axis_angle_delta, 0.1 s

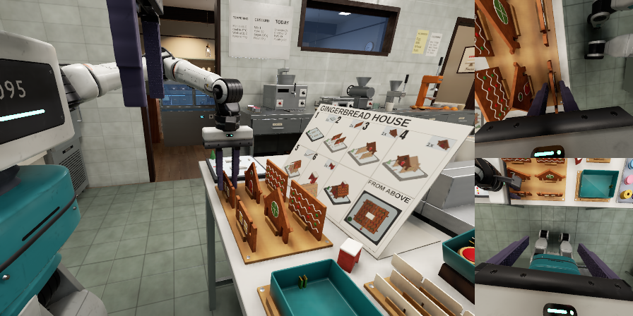R 303 36 1173, 0 0 -100, 0 -100 0, 128. L 448 244 910, 1 0 -100, -99 -12 -1, 30. Camera 382 -320 1193, 15 93 -33, 99 -16 2

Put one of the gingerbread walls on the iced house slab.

right position: 0.0 0.0 0.0
left position: 0.0 0.0 0.0; gripper: 2.5
